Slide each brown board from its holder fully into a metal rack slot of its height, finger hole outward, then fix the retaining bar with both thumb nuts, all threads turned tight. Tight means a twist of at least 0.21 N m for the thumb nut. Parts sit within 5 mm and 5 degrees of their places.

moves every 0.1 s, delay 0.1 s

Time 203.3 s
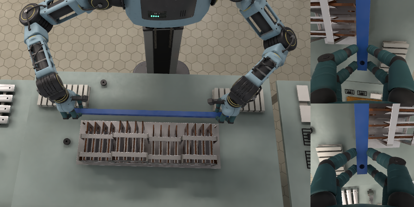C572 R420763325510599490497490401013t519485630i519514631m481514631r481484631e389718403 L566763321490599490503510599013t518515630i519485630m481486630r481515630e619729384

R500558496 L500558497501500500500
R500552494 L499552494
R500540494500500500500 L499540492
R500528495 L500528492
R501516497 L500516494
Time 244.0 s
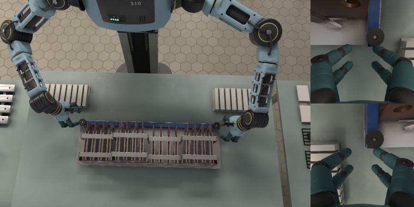C572 R407794323526597499496500400033t519473631i519523630m481527631r481474631e363734395 L577795315475597500504500600032t518523631i519474631m481474631r481527631e595702381

R504498468i500502500 L496499536t501500500
R510499491i500506501 L491499512t500504501e502495503
R515500507 L486499496e496498489
R518500510t500503500i500504501 L481499492i500506499
R520500503t501505500 L479500499t500502500i500508499
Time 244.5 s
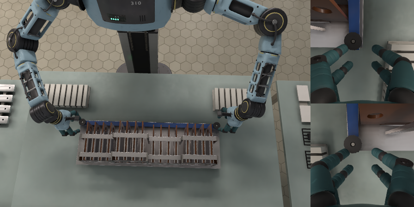C572 R410794318525597499497500400040t518469631i519525631m481527631r481474631e367736390 L574794320474597500503501600042t518526631i519467632m481474631r481527631e598700385

R521499493t501506500 L481500509i500510499
R519499495t501507499 L485501507i500510499
R513499507t501509499 L492501495i500512498
R506500522t500510499 L496501480i500514498
R501501534t500506499e484493522 L497500471i500512498
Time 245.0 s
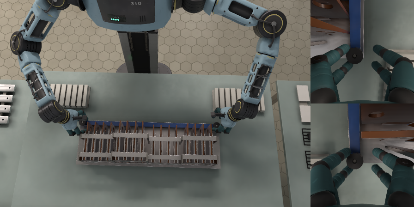C572 R417794319525597499497500400034t519476631i519526631m481527631r481474631e369738389 L569795319474597500503500600036t518527631i519475631m481474631r481527631e597701383

R496501529t500499500 L500499476i500504499
R489501512t500496500 L507498492i500497501
R485500500 L513498502i500494501
R483500497i500495499 L515499505t500495499
R484500499i500492499 L514499502t500494499
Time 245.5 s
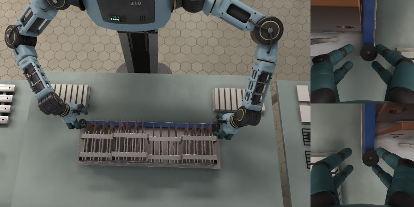C572 R414794324526597498497499400044t519474631i519534632m481527631r481474631e365735394 L572795314474597501503500600039t519531632i519475631m481474631r481527631e595702379

R484501502i500490498 L512499499t500493499i500498500
R485500509i500489498 L512499492t500493499
R484500520i500488498 L512499481t500492499
R487500514i500487498 L510499487
R493501492i500484497 L505498510t500490498
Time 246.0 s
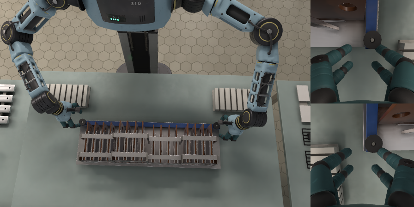C572 R408794328526597498496499400044t519474631i519534632m481527631r481474631e361732398 L577795311474597501504500600041t518530632i519473631m481474631r481527631e593703377

R498501469i500483497 L501498533t500490498
R501500456i500489498 L501498545
R505499466i500499500 L498499534t501500500
R510499490i500506501 L492500511t500504501
R514499506i500508502 L486500495t500505501
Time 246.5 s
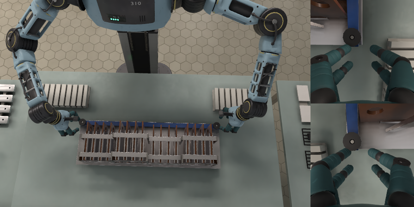C572 R408795317526597500497500400033t518471631i519520630m481527631r481474631e367736389 L577795322475597500503501600036t519522630i519470631m481474631r481527631e598701387

R517500509t500503500i500507502 L481501491t500504501i500504500
R519500501t500504500i500504501 L478501499i500505500
R520499491t501505500 L478501510i500507499e500496498
R518498493t501506499 L481501509e500497499
R512498506t501509499 L489500496i500510499
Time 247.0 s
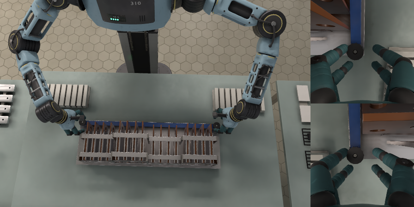C572 R415795317526597499497500400042t519468632i519526631m481527631r481474631e370737388 L570795321475597500503501600043t519526631i519467632m481474631r481527631e597701385

R505498514t500510499 L495499487i500512499
R502499514t500507499 L497499487i500511499m500499501
Rt499500500 L498499493i500503499m500499501
Rt500497500 Li500498500
Rt500496500 Li500496500
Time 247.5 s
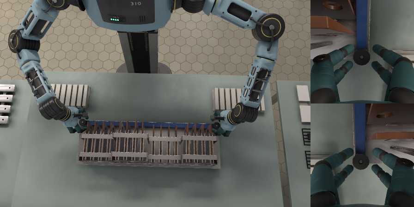C572 R417794320526597499497500400034t519476631i519526631m481527631r481474631e368737390 L569795317474597501503500600033t519526631i519477631m481473631r481527631e596701381

hold
R500500503 L500499500i500497500
R499500513 L500500491
R498500522501500500500 L501500483
R491500516 L506500489
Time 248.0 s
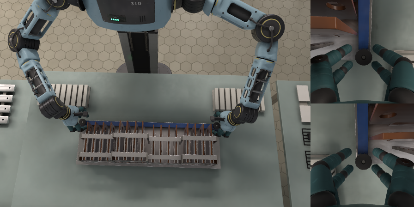C572 R417794324526597499497500400037t519473631i519526631m481527631r481474631e367737392 L569795315474597501503500600037t519526631i519473631m481473631r481527631e595702379

R485500503 L512499501
R482500497 L515499506
R482500497i500493499 L516499505
R484500501i500492499 L514499501t499496499
R485500505i500491499 L513498497
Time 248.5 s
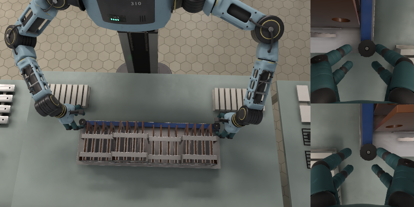C572 R411794324526597500497501400042t519473631i519532632m481527631r481474631e365735394 L574795315474597501503500600040t519529632i519473631m481473631r481527631e595702380

R485500514i500490498 L513499487t499495499
R487500520i500490498 L512499481
R491500503i500489498 L508500498t499495499
R496501479i500489498 L503500523t500494499
R499500460 L501500541
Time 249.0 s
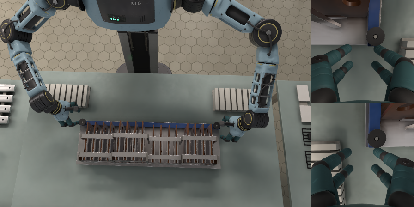C572 R407795325526597500496501400033t519473631i519523630m481527631r481474631e362733396 L578795314474597501504500600036t518525631i519473631m481473631r481527631e595703379

R501500460i500501500 L499499543t501500500
R506500480i500505501 L494499523t501502501
R511500502499500500500 L488499502t500503501e498497494
R515500511i500504501 L484499492i500503500e494499484
R518500509 L480498493t500501500e495499487
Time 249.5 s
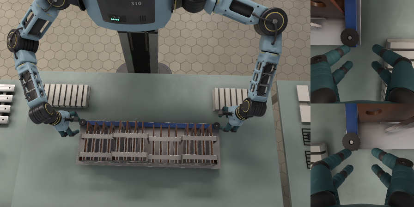C572 R409795318525597500497501400036t518473631i519525631m481527631r481474631e367736390 L577795321475597500502501600039t518526631i519471631m481473631r481527631e598701386

R521499498 L477498503i500504501
R523499490 L475497509
R516499499t502505500 L477498501i500507500
R506500515t501508500 L486499487i500513499
R502501529t500508500 L492500475i500516498
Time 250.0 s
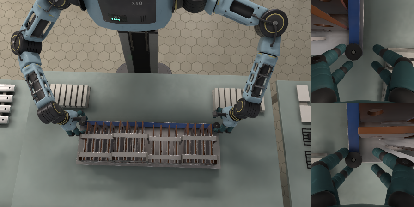C572 R416795318526597500497500400038t519472631i519526631m481527631r481474631e369738389 L570795320474597500503500600041t519527631i519470632m481473631r481527631e597701384

R502501532t500503500 L497500471i500509498
R497500518t499499500 L504500483i500500499
R489499502 L512501498500500500500i500496500
R484500497i500495499 L516500505
R482500498i500493499 L518500504t499495499
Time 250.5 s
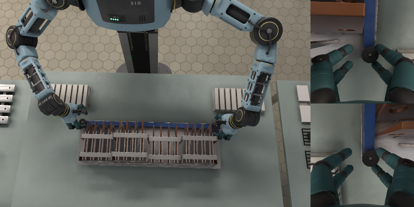C572 R414795324527596499497500400043t518474631i519532632m481527631r481474631e366736394 L571795314474596501503500600039t520530632i519475631m481473631r481527631e594702379

R482500502i500492499 L518499501
R485499506i500490499 L515498497t498493499
R485499516i500490498 L514498487
R486499522i500488498 L512498481t499493498
R490499504i500488498 L508498498
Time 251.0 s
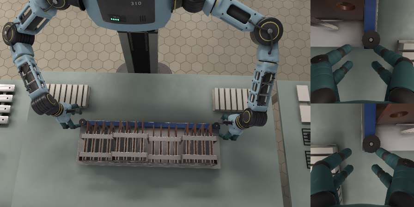C572 R408794327526597499496500400043t518473631i519532632m481527631r481474631e362733398 L578795311474597501503500600037t517527631i519474631m481473631r481527631e594703377

R496499481500498500500i500486498 L502498521499499500500t501495499
R506499473500492500500i500493499 L495500529499492500500t501501501
R514499479500485500500i500503501 L488501523500485500500t501503501
R516501489500478500500i500506501 L485502513500478500500
R513501494500476500500 L485501508500476500500t500502500
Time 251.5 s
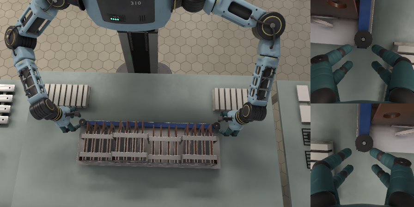C572 R410795321526596503510501400034t518473631i519523631m481527631r481474631e367736390 L576795318475597497490500599036t519525631i519474631m481473631r481527631e597702384

R508501497499482500500 L489500505500482501500
R504500499499490500500 L493499504500490501500
R501500501
hold
L500500501
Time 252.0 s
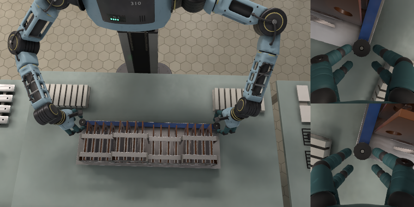C572 R412795320525597507526500403036t518473631i519526631m481527631r481474631e369736387 L573796319475597493474500597037t519526631i519474631m481473631r481527631e598701387

hold
R500500501t500513500i500488500m500488500r500511501 L500499500t500489500i500512500m500512500r500488500
R501500501500499500500 L500499500500499499500e499496496
R502499500t500509500i500488500m500488500r500512500 Lt500488500i500512500m500512500r500488500e499497496
Rt500506497i500490496m500494497r500506497 L499499500t500495498i500511496m500508497r500492497
Rt501517492i500474488m500482490r500518490 Lt500485492i500526487m500520489r500480489
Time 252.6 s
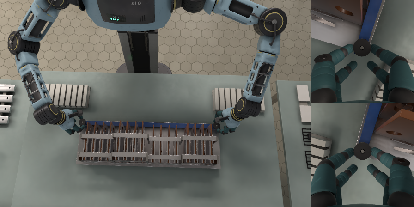C572 R412795320525597507526500404027t518479633i519522633m481515631r481485631e369736387 L573795319476597493473500596026t518520632i519478633m481485631r481515631e598700386

Rt501526486i500463478m500472481r500528482 Lt500476487i500539477m500530480r500470480
Rt501528486i500461477m500473483r500526483 Lt500475487i500539477
Rm500479486 Lt500472487i500540477m500523485r500477485
Rm500480487r500520487 Li500540476
Ri500462477
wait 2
R502499503500505500500 L500498500500505501500
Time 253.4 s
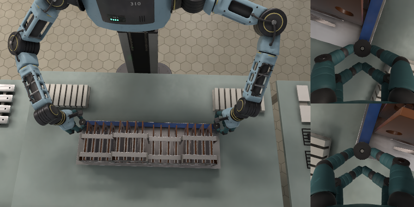C572 R412795320525597507527500404023t519480631i519520631m481505625r481495625e369736387 L573796318476597493474500596024t518520630i519480631m481495626r481505626e598700386

R502498504500510500500 L500498499500510501500
R502498505500516500500e495498507 L500498498500515500500
R503498505500519499500 L500498497500518500500
R503498505500521499500 L500498497500520500500
R503498505500522499500 L499498497500522500500
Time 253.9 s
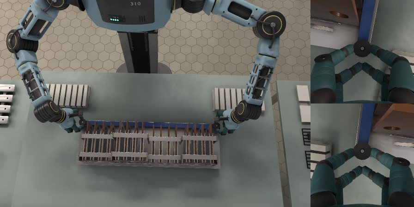C572 R412795321525597502507500400023t518481631i519520631m481505625r481495625e367736390 L573796318475597498492500600023t519519630i519480631m481495626r481505626e597701383

R503499505500522500500 L500498497500522500500
R503499505500523500500 L500498497500522500500
R502498505500523500500 L499498497500522501500
R501499505500523499500 L499498497500523500500
R501499505499523499500 L498498496500523500500
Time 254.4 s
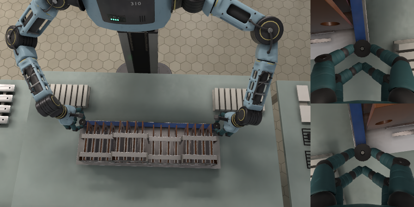C572 R413795322525597494477500403023t518481630i519520631m481505625r481495625e365736395 L573796316475597506522500598023t519519630i519480631m481495626r481505626e594702378

R502499504499521499500 L498498497500522500500
R501499503500516500500 L498498498500516500500
hold
hold
Rt501525488i500461476
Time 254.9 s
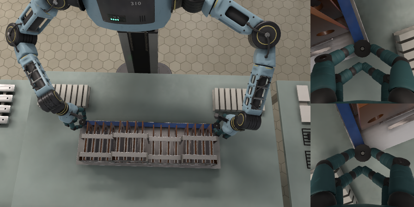C572 R413795323523597490459500409023t518482630i519520631m481505625r481495625e365737397 L572796315477597510540500592023t520520630i519481631m481495626r481505626e592703375

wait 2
Rt501513495i500478491m500489494r500511494 Lt499486495i500522491m500512493r500488493
Rt501500500i500501500m500500499r500501500 Lt500499500i500499500m500499500r500499500
Rt500498500i500502500m500502500r500498500 Lt500502500i500498500m500498500r500502500
Rt500496500i500504500m500504500r500496500 Lt500504500i500496500m500496500r500504500
Rt500490500i500510499m500514502r500485502 Lt499510500i500490500m500485502r500515502
Rt500488500i500509500m500517504r500482504 Lt499511500i500490500m500482504r500518504
